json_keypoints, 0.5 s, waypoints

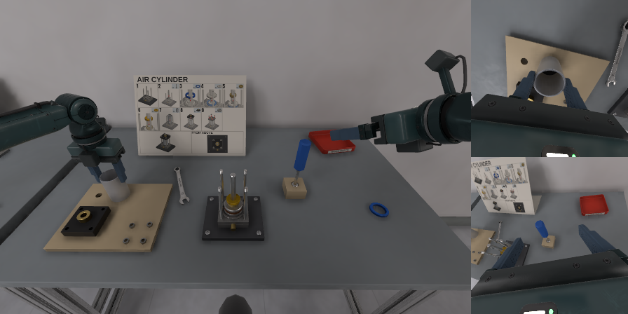R 483 -257 280, 77 28 -57, 34 -94 0, 110. L 541 353 90, 0 0 -100, -1 -100 0, 55. Base. Head 0 38. Camera 116 0 496, 79 0 -62, 0 -100 0
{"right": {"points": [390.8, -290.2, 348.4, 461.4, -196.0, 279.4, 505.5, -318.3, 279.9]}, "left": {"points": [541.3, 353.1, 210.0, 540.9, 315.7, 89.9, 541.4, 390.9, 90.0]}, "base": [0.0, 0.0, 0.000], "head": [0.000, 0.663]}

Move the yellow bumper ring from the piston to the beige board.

{"right": {"points": [390.7, -290.4, 348.3, 461.3, -196.2, 279.4, 505.4, -318.5, 279.9]}, "left": {"points": [541.1, 352.9, 209.8, 540.9, 304.7, 89.8, 541.6, 401.0, 89.8]}, "base": [0.1, 0.0, 0.000], "head": [0.002, 0.661]}
